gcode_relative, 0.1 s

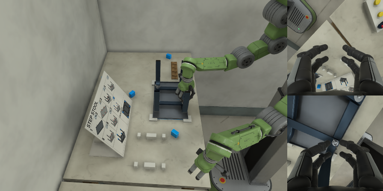R 492 -84 948, 0 0 -100, -89 -45 0, 22, tips 19 -19 146, 18 19 147, -18 20 147, -18 -18 146. L 468 403 1003, 13 -11 -99, 67 74 0, 37, tips 18 26 146, 18 -27 146, -18 -26 146, -18 27 146. Base. Camera 646 819 1874, 8 -70 -71, -100 -7 -4

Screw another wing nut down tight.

T1 G91 G1 X0.4 Y0.1 Z-0.3 A0.1 B0.0 C6.2 S22.7
T2 G91 G1 X0.0 Y0.0 Z0.0 A0.0 B0.0 C0.0 S36.9
